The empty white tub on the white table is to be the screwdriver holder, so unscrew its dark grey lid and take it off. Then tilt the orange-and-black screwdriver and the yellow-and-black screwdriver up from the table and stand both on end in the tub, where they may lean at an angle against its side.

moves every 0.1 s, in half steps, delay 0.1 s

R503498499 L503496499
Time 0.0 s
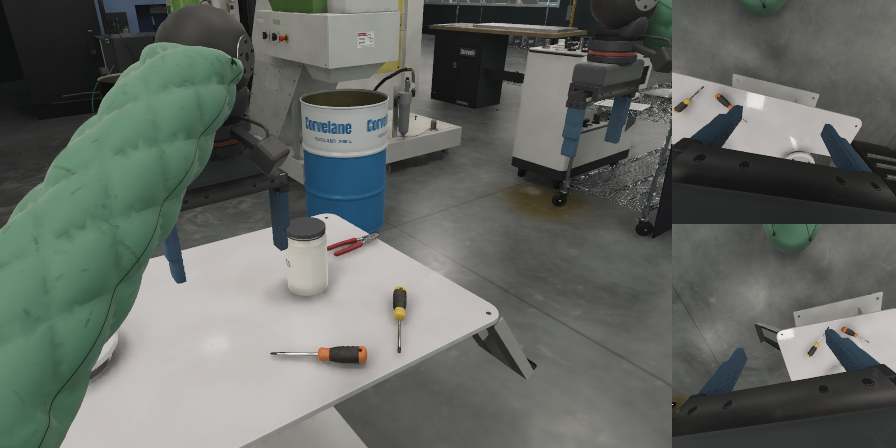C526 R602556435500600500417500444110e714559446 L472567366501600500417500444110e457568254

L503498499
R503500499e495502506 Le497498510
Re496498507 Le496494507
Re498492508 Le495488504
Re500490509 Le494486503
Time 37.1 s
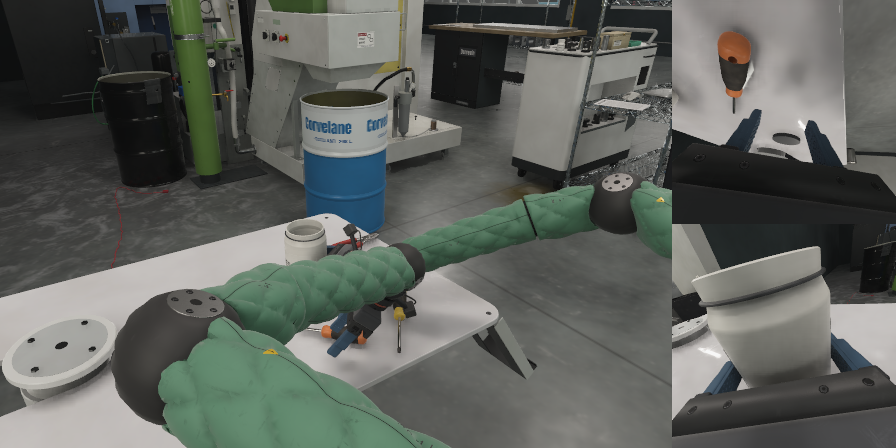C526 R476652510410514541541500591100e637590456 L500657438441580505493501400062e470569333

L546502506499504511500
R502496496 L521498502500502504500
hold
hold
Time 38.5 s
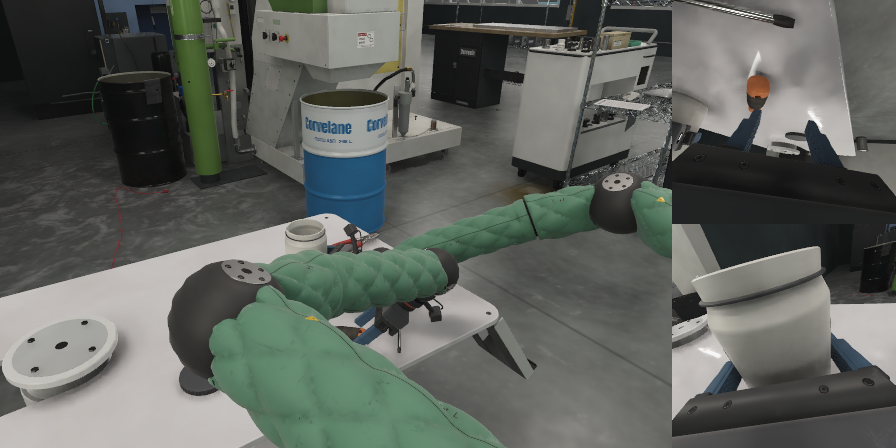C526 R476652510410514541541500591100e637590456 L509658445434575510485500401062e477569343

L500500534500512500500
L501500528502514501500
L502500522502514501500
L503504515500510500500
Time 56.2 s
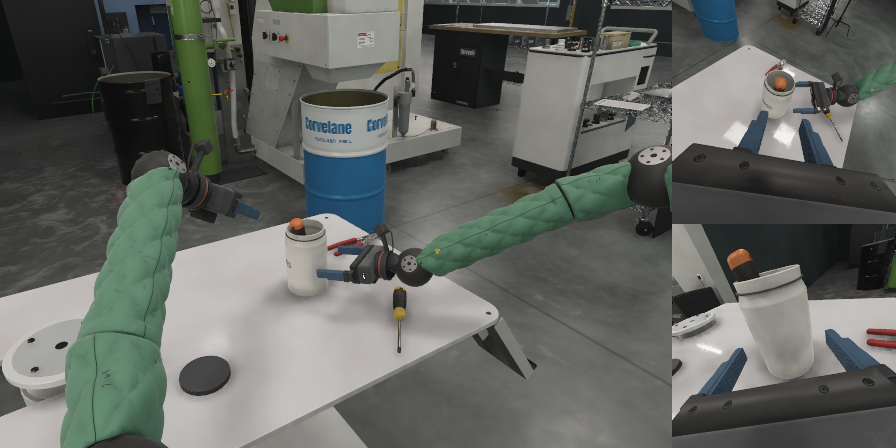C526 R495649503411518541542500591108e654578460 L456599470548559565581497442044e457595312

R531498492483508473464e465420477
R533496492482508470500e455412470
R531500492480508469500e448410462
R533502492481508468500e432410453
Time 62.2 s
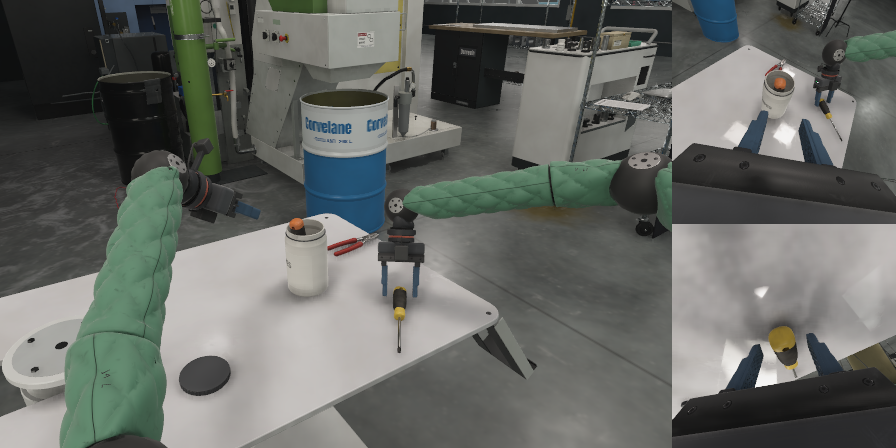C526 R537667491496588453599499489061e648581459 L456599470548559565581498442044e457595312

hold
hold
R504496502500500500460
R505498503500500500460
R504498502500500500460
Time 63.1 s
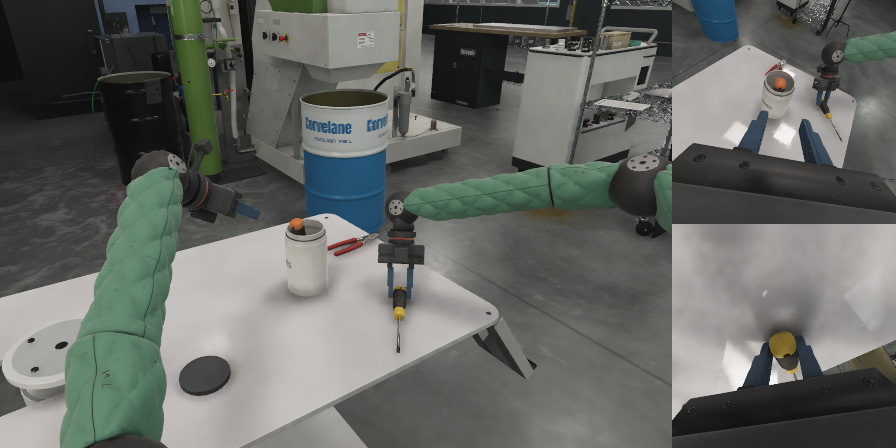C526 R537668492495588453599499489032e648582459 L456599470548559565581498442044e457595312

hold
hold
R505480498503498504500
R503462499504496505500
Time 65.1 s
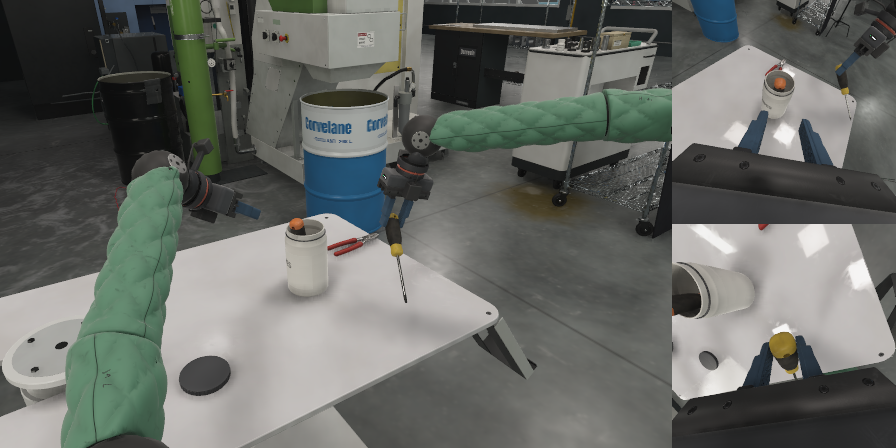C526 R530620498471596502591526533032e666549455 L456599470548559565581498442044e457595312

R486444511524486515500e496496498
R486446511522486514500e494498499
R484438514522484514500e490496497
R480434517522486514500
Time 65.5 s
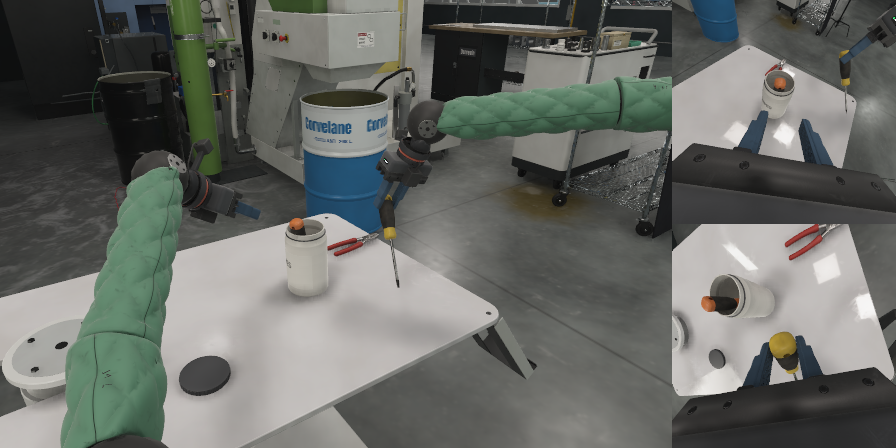C526 R527609500461591515583528547032e669545454 L456599470548559565581498442044e457595312

R475432518522486514500
R472430519522486514500e476502499
R467428517522486514500e472500497
R465426516524486515500e467502499
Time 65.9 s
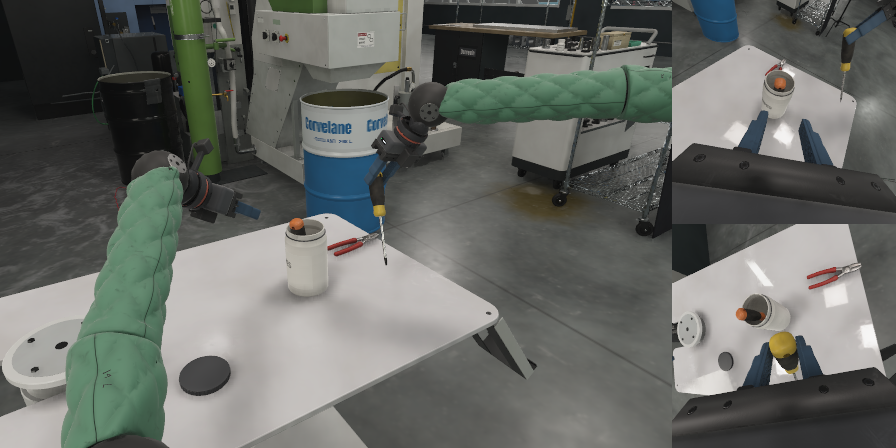C526 R520595504450583524575527560032e670541453 L456599470548559565581497442044e457595312

R460430516524486515500e464508499
R459436517524486515500e462512500
R456442515524486515500e459516501
R456450515524486515500e458520503
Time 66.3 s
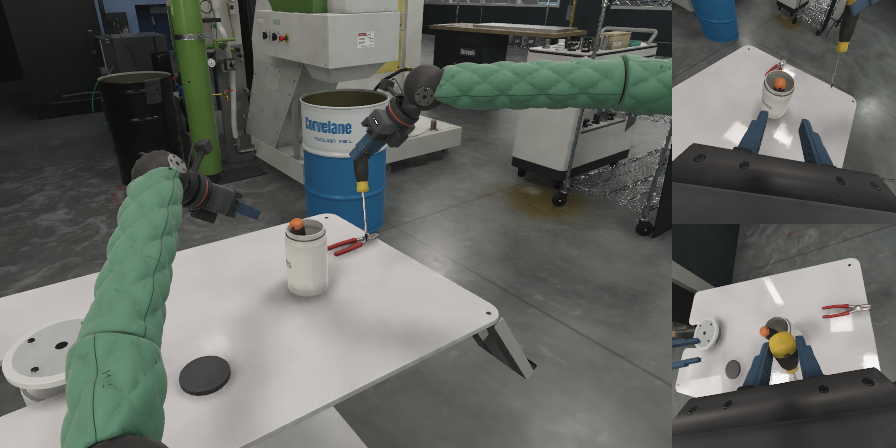C526 R511582508439573532565523572032e667539451 L456599470548559565581498442044e457595312

R457462514522486514500e457526505
R459470515522486514500e456532507
R457478514524486515500e455538508
R453486512524486515500e451542508
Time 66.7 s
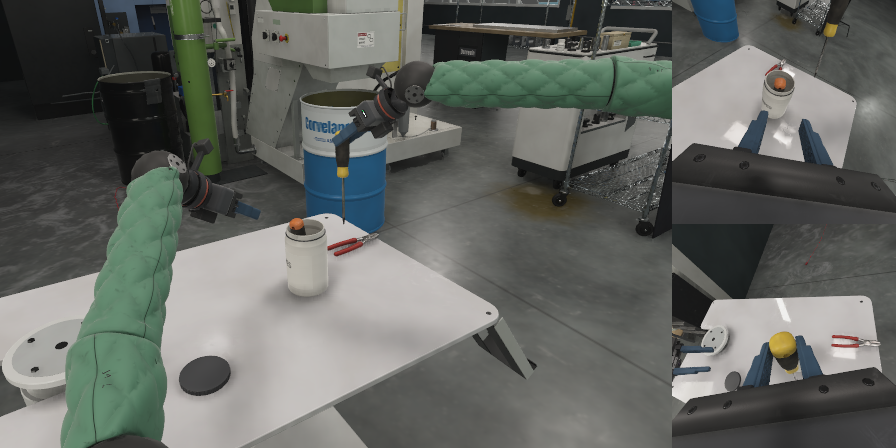C526 R501575511429561536555516582032e662540451 L456599470548559565581498442044e457595312

R448488509522486514500e444544507
R445490505522486514500e438546506
R455490504519488512500e445544505
R470494502513492509500
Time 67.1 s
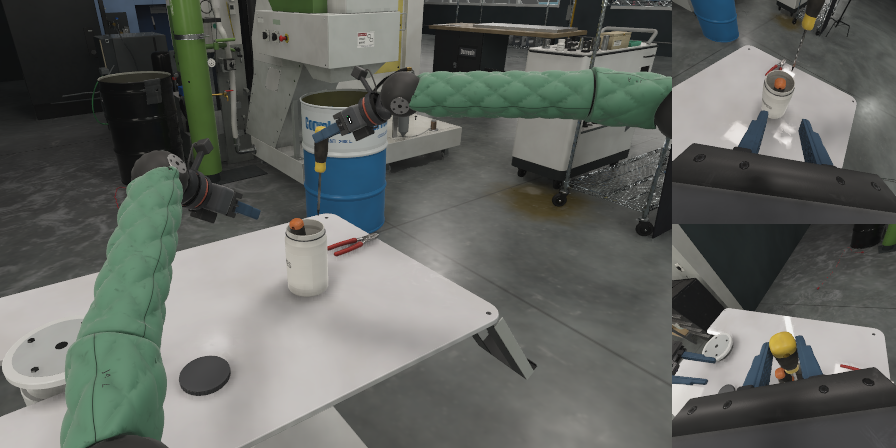C526 R489573513420548537546507589032e656544452 L455599470548559565581497442044e457595312

R487494500508496506500
hold
hold
R504496497
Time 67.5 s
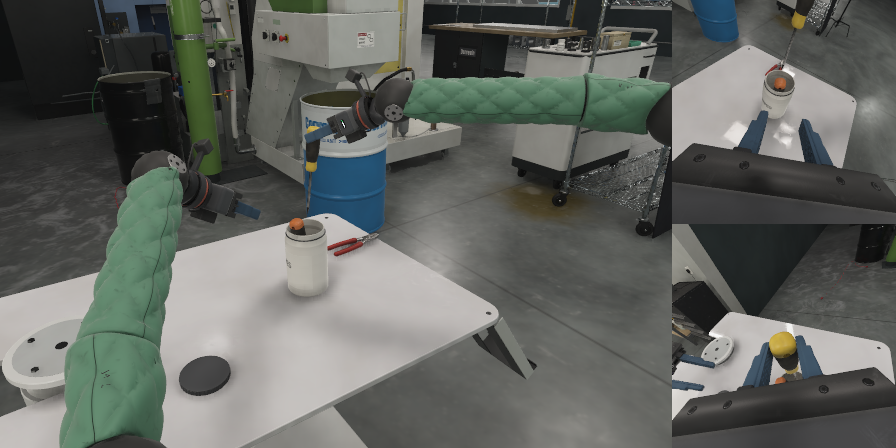C526 R486573514418543537543504590032e653547452 L456599470548559565581498442044e457595312

R502498496
R502508496
R502518496
R504532497
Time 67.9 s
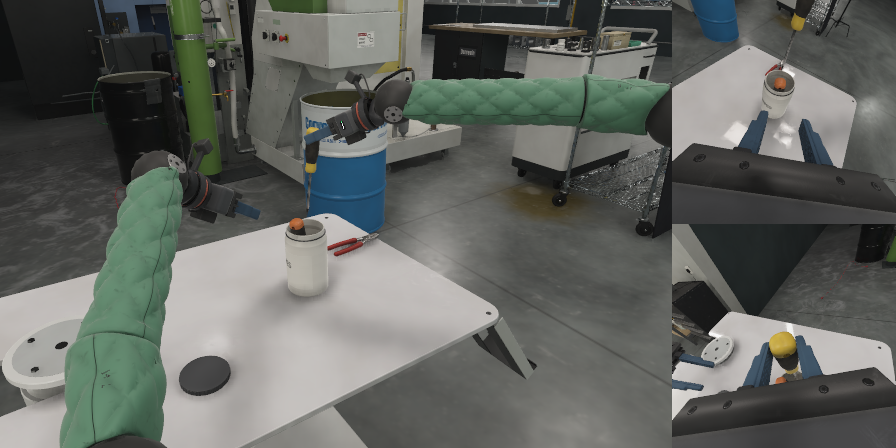C526 R486575514418543537543504590032e652547452 L455599470548559565581498442044e457595312

R504542497502500501500e477536506
R502550496e475536505
R499550493e472538506
R502550492e474538507
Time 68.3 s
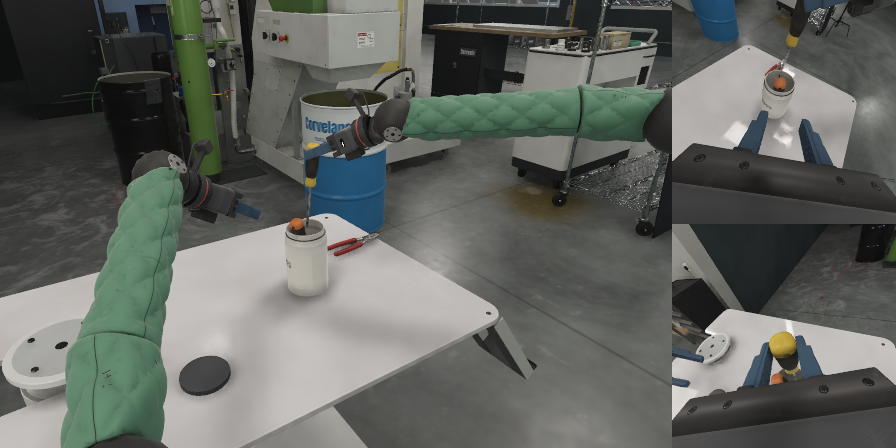C526 R485584513418543537543504590032e652549453 L456599470548559565581497442044e457595312

R504552493e478540507
R505550494e478544509
R506550497e478546509
R506550497e478544507
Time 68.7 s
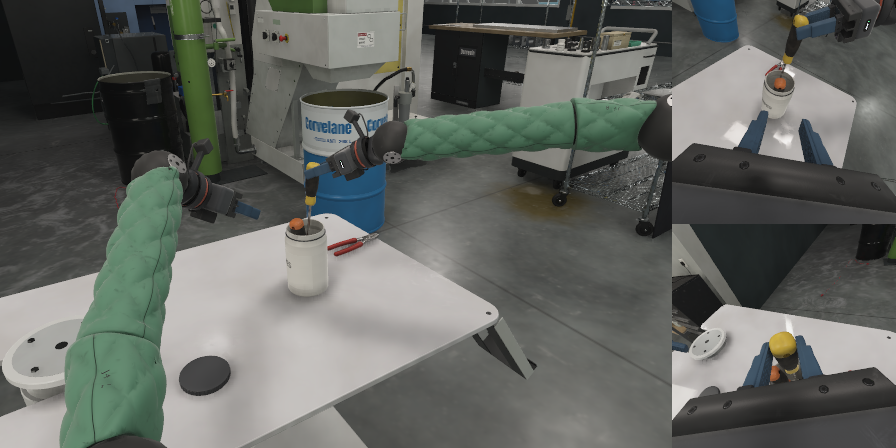C526 R485595513418543537543504590032e652553454 L456599470548559565581498442044e457595312

R503550495e475542505
R501550494e473542504
R501552494
R503554495
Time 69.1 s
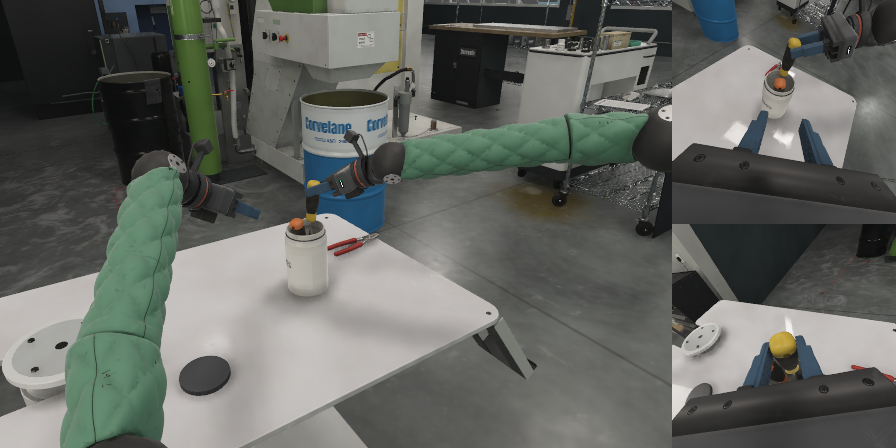C526 R485607513418543537543504590032e651559455 L456599470548559565581498442044e457595312

R505554494
R505544494
R505528496
R503512495
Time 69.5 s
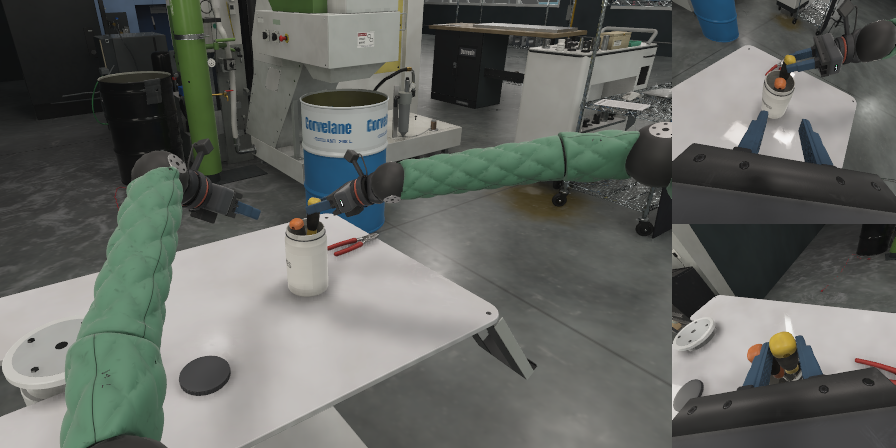C526 R485617512418543537543504590032e651567457 L456599470548559565581497442044e457595312

hold
hold
hold
R505500496
R505504496
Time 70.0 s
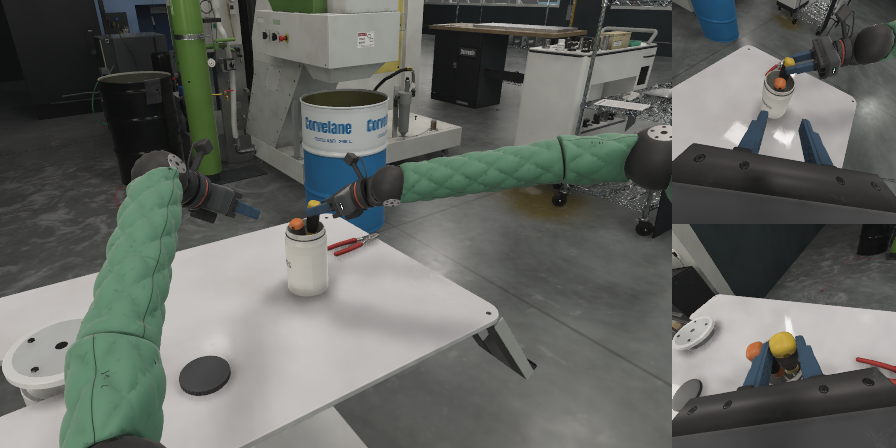C526 R485618512418543537543504590032e651568457 L456599470548559565581498442044e457595312

R504508497
R504508497
R504506497
R505506498
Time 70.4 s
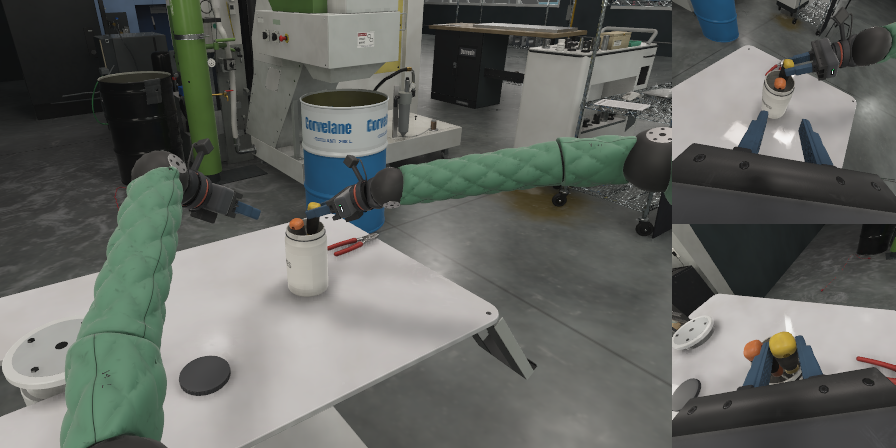C526 R485620512418543537543504590032e650569457 L456599470548559565581498442044e457595312

R505506498
R505504496
R505504496
hold
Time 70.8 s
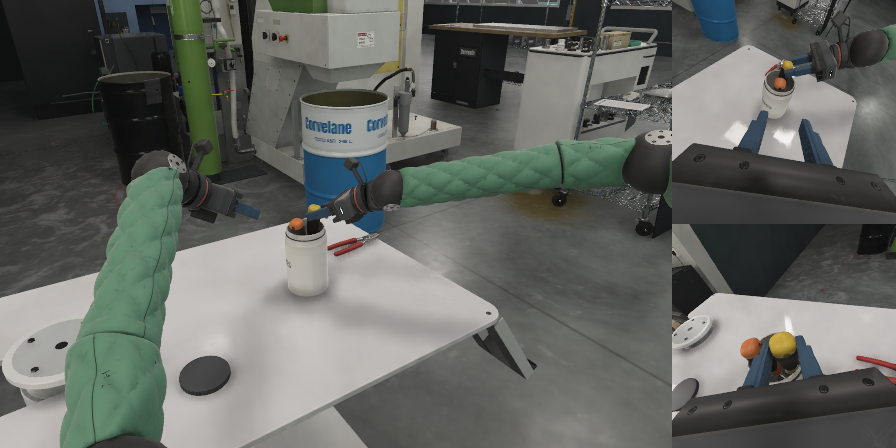C526 R485621513418543537543504590032e650570458 L456599470548559565581498442044e457595312

R505500496
R505500494
R505502494
R505502496
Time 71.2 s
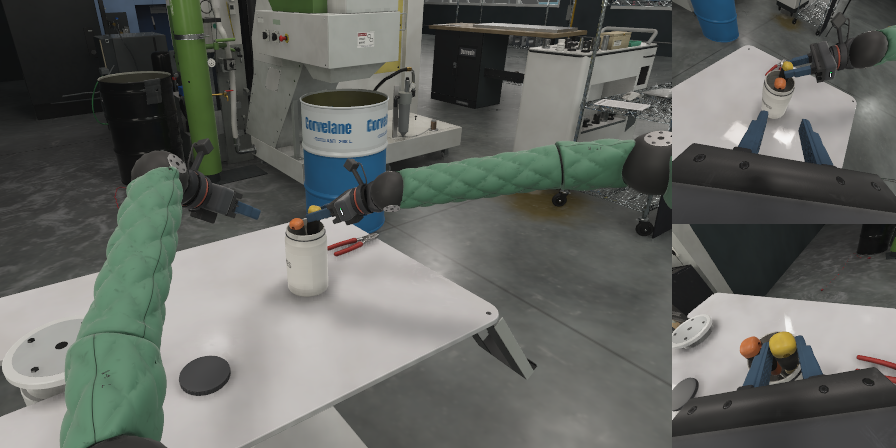C526 R485622513418543537543504590032e651571458 L456599470548559565581498442044e457595312

R504502497
hold
R505502496
hold
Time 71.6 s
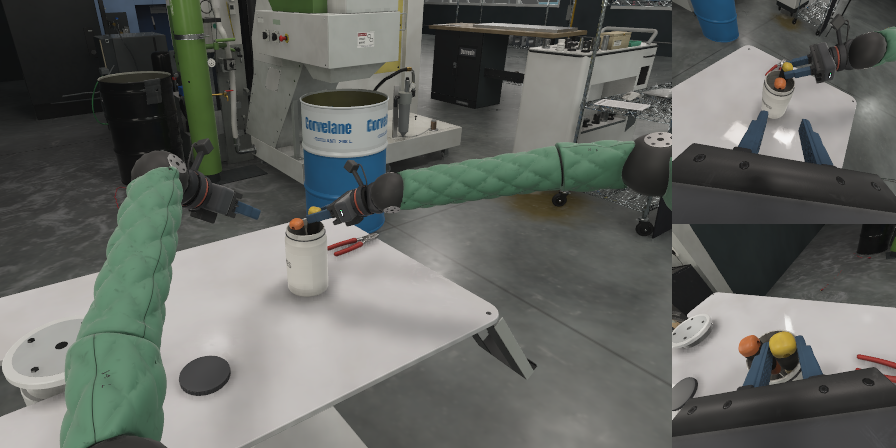C526 R485623513418543537543504590032e651572458 L456599470548559565581498442044e457595312

R505502496
hold
R505496496
hold
hold
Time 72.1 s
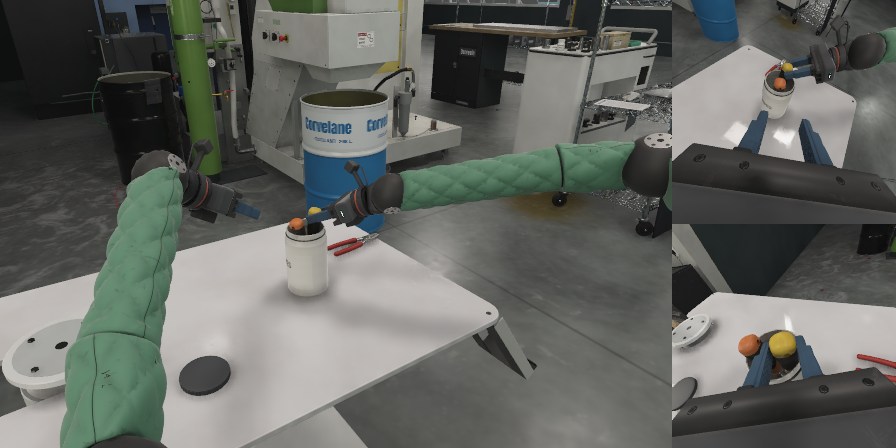C526 R485623513418543537543504590032e651572458 L456599470548559565581498442044e457595312

L504496497
hold
hold
R504498497500500500514
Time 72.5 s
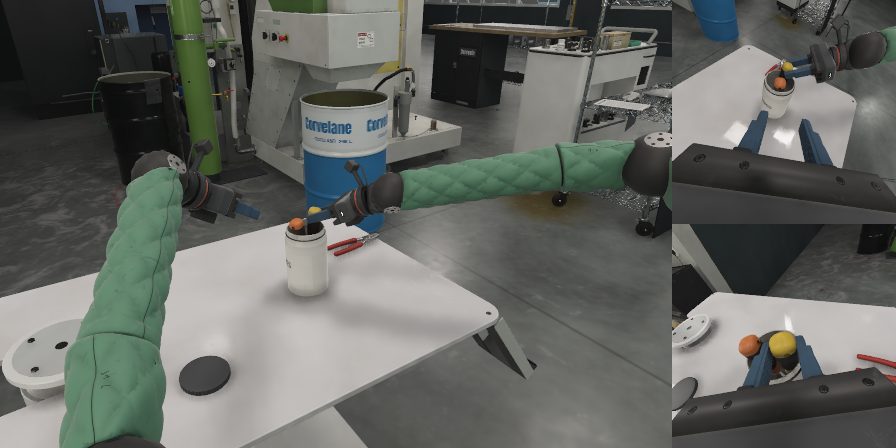C526 R485623512418543537543504590032e651572458 L456599469548559565581498442044e457595312

R502500496500500500512
R503500495
hold
hold
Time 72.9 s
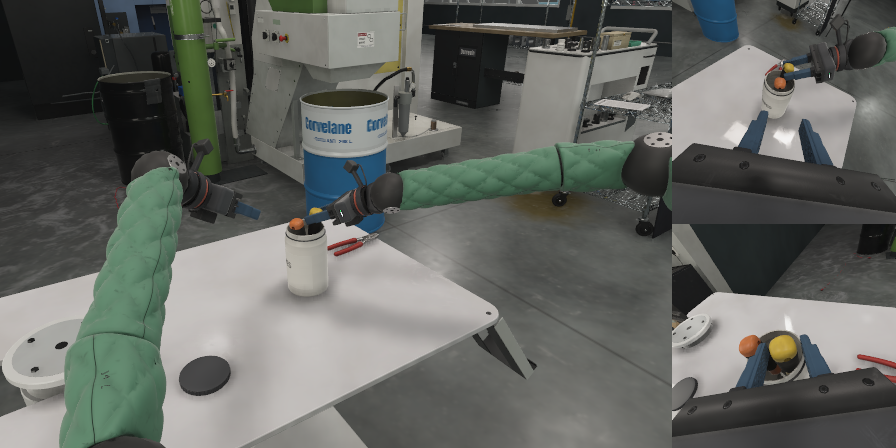C526 R485623512418543537543504590044e650572458 L456599469548559565581498442044e457595312

hold
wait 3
R507496495
R510494494
R515488492
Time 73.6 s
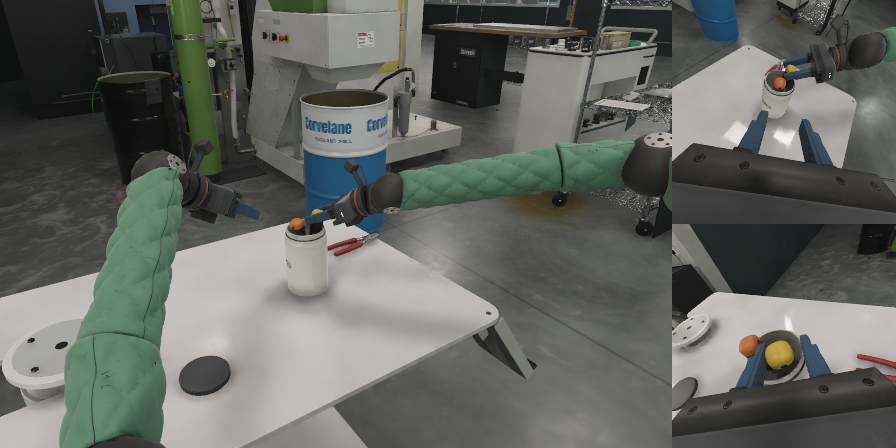C526 R485623512418543537543504590044e651572458 L456599470548559565581497442044e457595312

R519482490
R524476488
R531476484
R536470483
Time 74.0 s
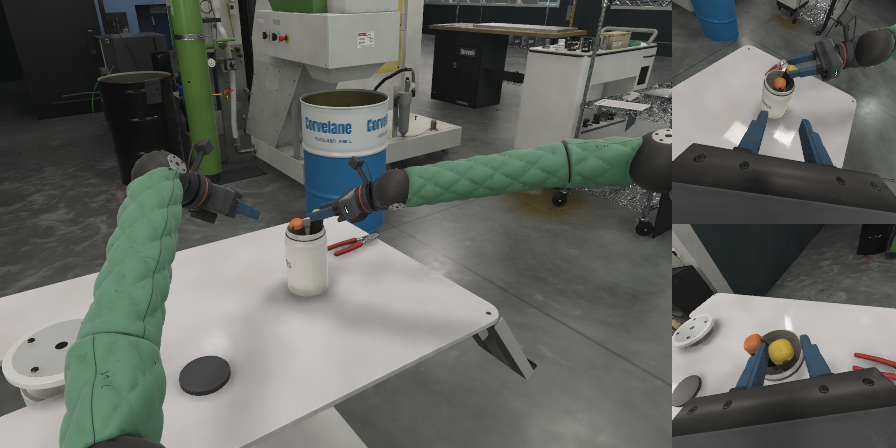C526 R488619511418543537543504590044e655570459 L456599470548559565581498442044e457595312

R538466479 L504496500
R540468484
R541474490
R553474494
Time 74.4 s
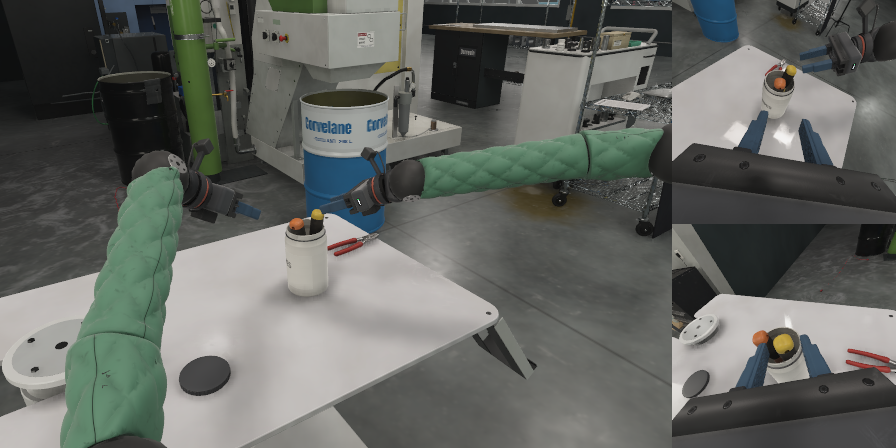C526 R495613508418543537543504590044e663566459 L456599470548559565581498442044e457595312

R566468489
R579464491
R581462492
R581464495
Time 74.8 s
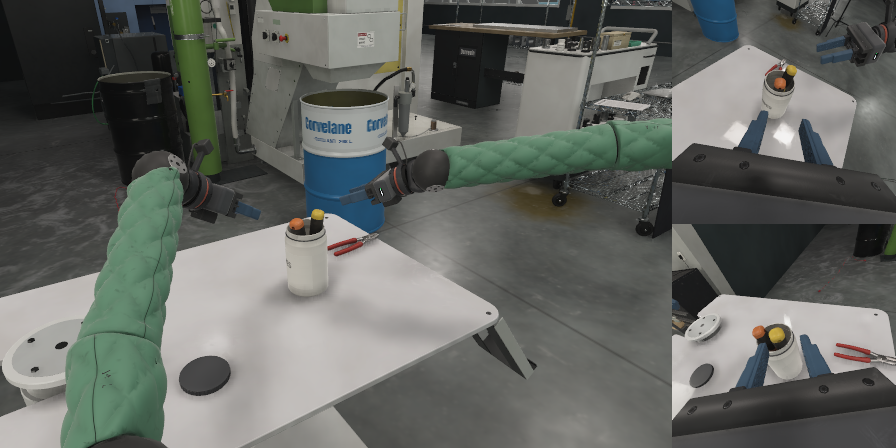C526 R508607507418543537543504590044e677562460 L456599470548559565581497442044e457595312

R577462495
R567468497
R551474497
R532486499
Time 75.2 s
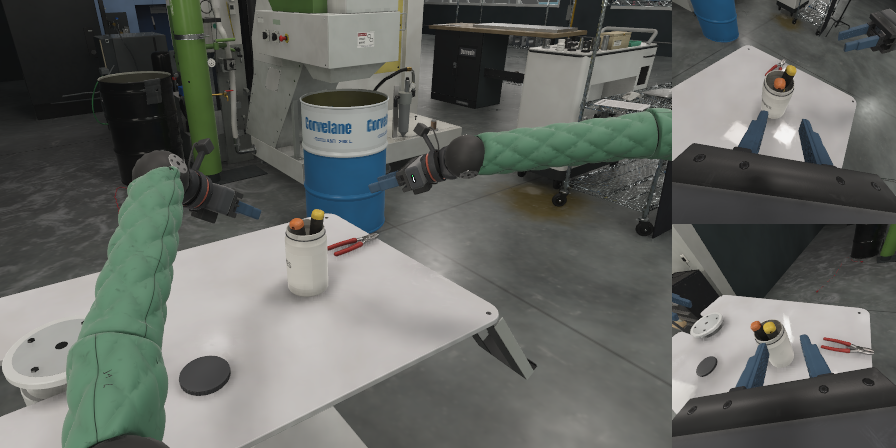C526 R524599506418543537543504590044e692557459 L456599470548559565581498442044e457595312

L501498498
R502498496
hold
R502496496502500501500
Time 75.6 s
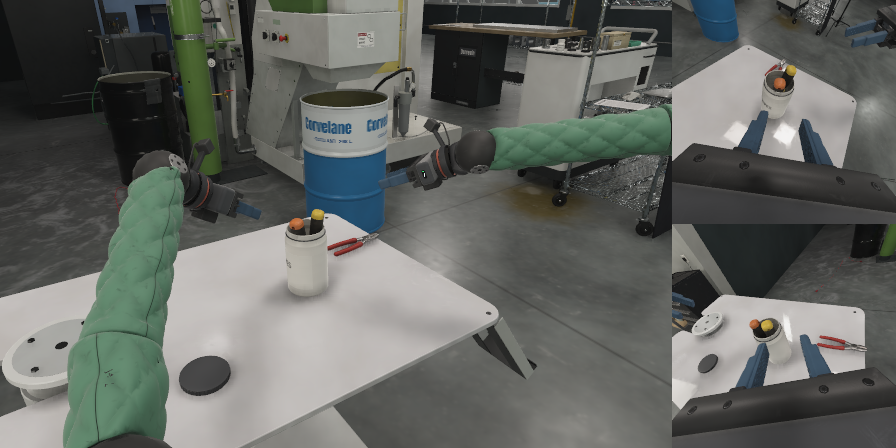C526 R528598507418543537543504590044e696556458 L456599470548559565581498442044e457595313

hold
hold
hold
hold
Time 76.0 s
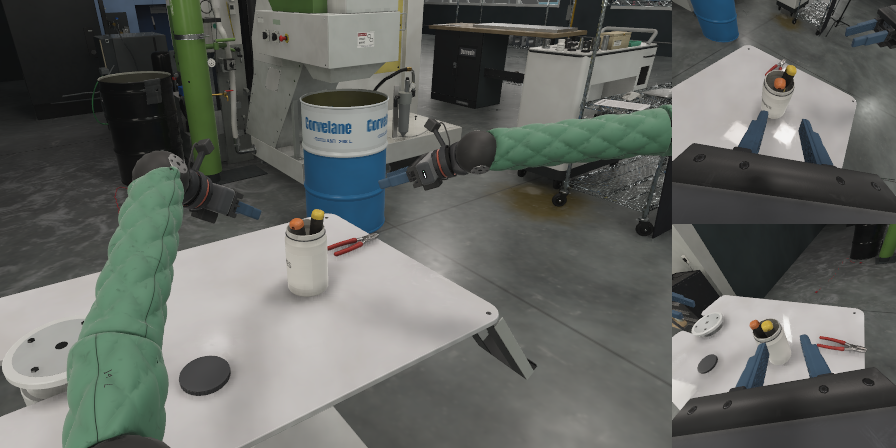C526 R528598506417542538543503590044e696557458 L456599470548559565581498442044e457595312

hold
hold
hold
hold
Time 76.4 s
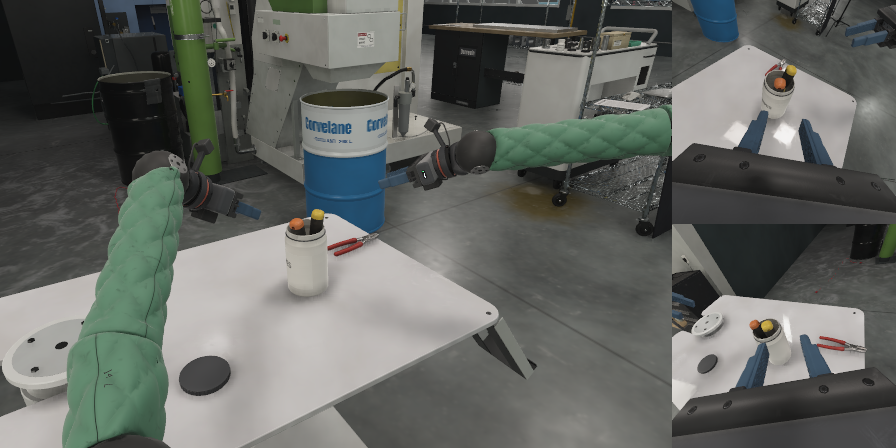C526 R528598507418542538543503590044e696557458 L456599470548559565581498442044e457595312

hold
hold
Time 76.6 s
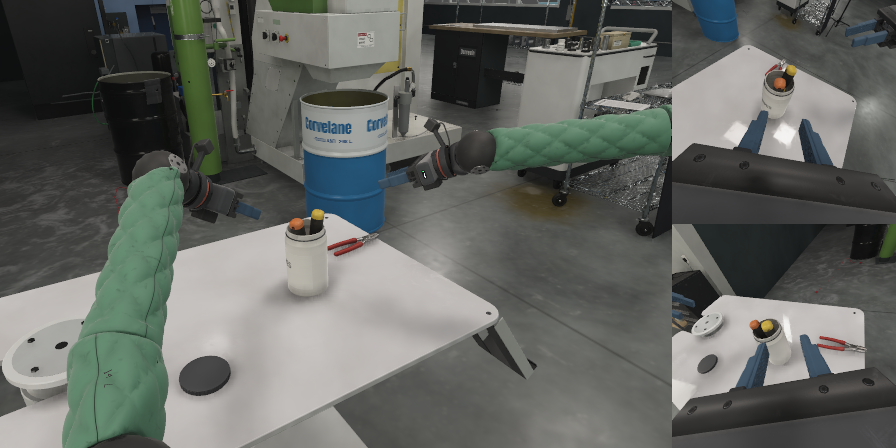C526 R528598506418542538543503590044e696557458 L456599470548559565581498442044e457595312

hold
hold
hold
hold
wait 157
done
